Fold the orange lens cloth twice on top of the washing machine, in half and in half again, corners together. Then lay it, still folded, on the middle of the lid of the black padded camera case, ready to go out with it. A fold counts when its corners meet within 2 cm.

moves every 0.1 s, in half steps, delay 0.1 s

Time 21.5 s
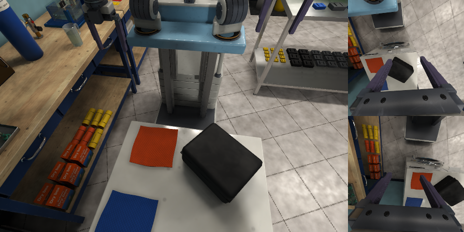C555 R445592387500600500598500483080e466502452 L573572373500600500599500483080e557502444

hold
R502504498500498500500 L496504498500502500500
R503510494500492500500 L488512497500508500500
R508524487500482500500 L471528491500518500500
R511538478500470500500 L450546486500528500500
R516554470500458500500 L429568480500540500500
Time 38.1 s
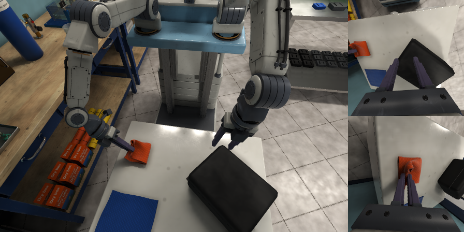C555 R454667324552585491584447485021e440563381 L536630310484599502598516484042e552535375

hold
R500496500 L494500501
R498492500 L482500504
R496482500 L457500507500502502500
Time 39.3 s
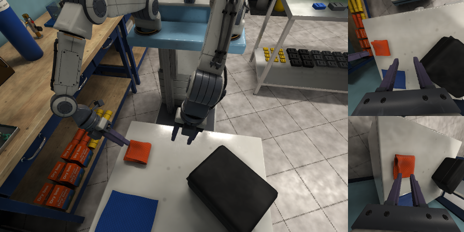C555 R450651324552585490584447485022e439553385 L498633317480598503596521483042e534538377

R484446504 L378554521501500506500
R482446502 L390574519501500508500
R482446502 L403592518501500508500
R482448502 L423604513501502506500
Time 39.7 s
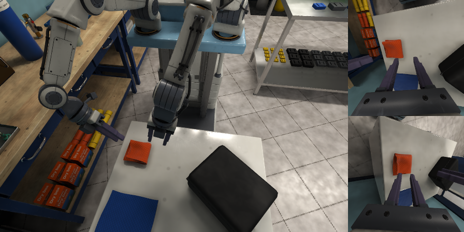C555 R447643325552585490584447485022e438549387 L481642320477597504596523483042e526544376

R484452504 L443608511
R486460504 L461596507
R490470503 L474574505
R492480501 L486546502
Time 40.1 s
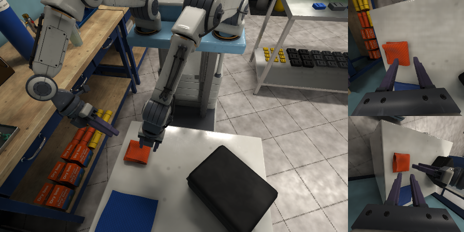C555 R445635325552585491584447485022e438545390 L471660322475597505595525482042e518559372

hold
hold
hold
hold
L498518500500494500500
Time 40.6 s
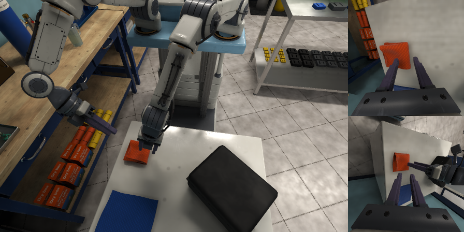C555 R444634325552585491584447485022e437545390 L470663322475597504595525482042e518561372

L498536500500490500500
L498544500500490500500
L498538500
L494524501
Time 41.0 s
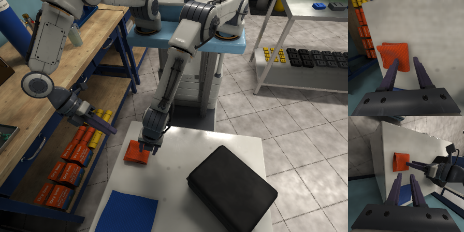C555 R444634325552585491584447485022e437545390 L470668322475597503596525487042e517565371

L490514501500500500490
L488508501
L488506501500500500484
L488506503
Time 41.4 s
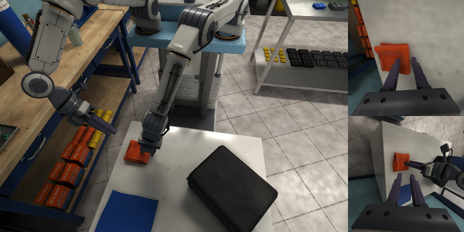C555 R444634325552585491584447485022e437545390 L468671322475597503596525487022e516567371

L488508503500500500490
L488508501500500500490
L492508501500500500494
L494508503500500500494
